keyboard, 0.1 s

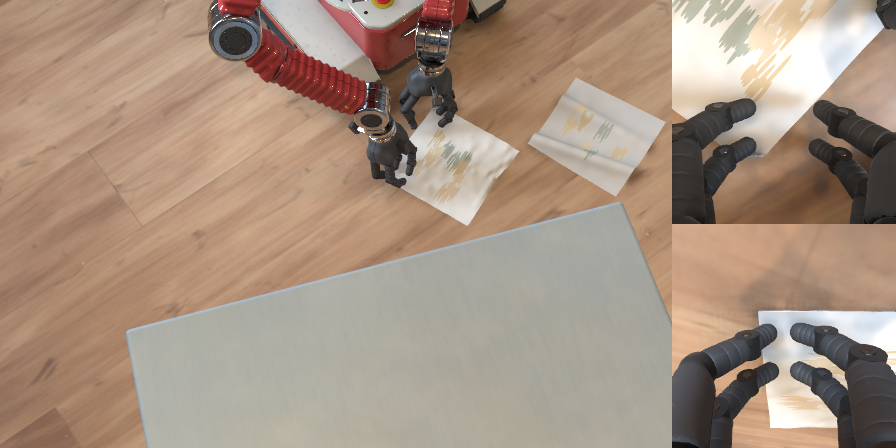R 11 2145 1115, 21 97 -13, 54 0 84, 10, tips 18 -13 146, 18 13 146, -18 13 146, -18 -13 146. L 77 2142 1250, -6 97 -24, -99 -8 -10, 44, tips 18 30 147, 18 -30 146, -18 -32 147, -18 30 146. Camera 2164, -5 91 42, 100 6 0

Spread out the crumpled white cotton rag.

-
